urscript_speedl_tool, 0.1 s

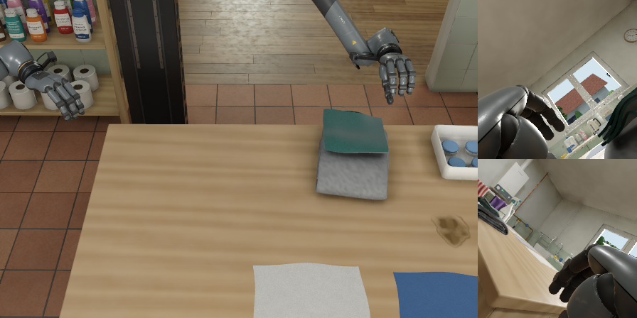R -417 891 1041, 48 77 -43, 57 -64 -51, 30, tips 17 24 123, 26 70 125, 6 70 125, -15 71 121. L 395 850 1067, 0 50 -86, 0 86 50, 40, tips 17 -18 124, 26 -75 124, 6 -75 124, -15 -75 121. Camera 1803, 0 71 70, 100 0 0

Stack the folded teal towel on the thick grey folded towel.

speedl(in_tool([0.000, 0.005, -0.019, 0.00, 0.00, 0.00]), a=5) # right
rq_move(165) # right
set_thumb([-0.001, -0.027, 0.000]) # right
set_index([0.001, 0.026, 0.000]) # right
set_middle([0.000, 0.026, 0.000]) # right
set_ring([-0.002, 0.029, 0.000]) # right
speedl(in_tool([0.055, -0.044, -0.073, -0.35, -0.01, 0.01]), a=5) # left
rq_move(137) # left
set_thumb([0.001, 0.027, 0.003]) # left
set_index([-0.004, -0.031, 0.000]) # left
set_middle([0.000, -0.023, -0.006]) # left
set_ring([0.002, -0.040, 0.000]) # left
